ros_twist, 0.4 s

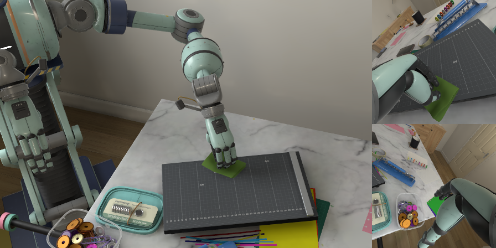R 514 10 1047, 0 0 -100, 100 0 0, 96, tips 15 -12 123, 21 106 124, 4 106 125, -13 107 122. L 540 454 813, 1 1 -100, -100 5 -1, 9, tips 15 -36 123, 21 -61 125, 4 -60 125, -13 -60 121. Camera 1459 49 1891, -69 24 -68, 39 92 -8

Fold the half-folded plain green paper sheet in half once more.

right_twist: {linear: {x: 0.000, y: 0.000, z: 0.000}, angular: {x: 0.00, y: 0.00, z: 0.00}}
right_gripper: {position: 0.096}
right_thumb: {thumb_x: 0.000, thumb_y: 0.000, thumb_z: 0.000}
right_index: {index_x: 0.000, index_y: 0.000, index_z: 0.000}
right_middle: {middle_x: 0.000, middle_y: 0.000, middle_z: 0.000}
right_ring: {ring_x: 0.000, ring_y: 0.000, ring_z: 0.000}
left_twist: {linear: {x: -0.048, y: 0.011, z: 0.000}, angular: {x: 0.00, y: 0.00, z: -0.66}}
left_gripper: {position: 0.018}
left_thumb: {thumb_x: 0.000, thumb_y: 0.007, thumb_z: 0.001}
left_index: {index_x: 0.000, index_y: 0.000, index_z: 0.000}
left_middle: {middle_x: 0.000, middle_y: 0.000, middle_z: 0.000}
left_ring: {ring_x: 0.000, ring_y: 0.000, ring_z: 0.000}
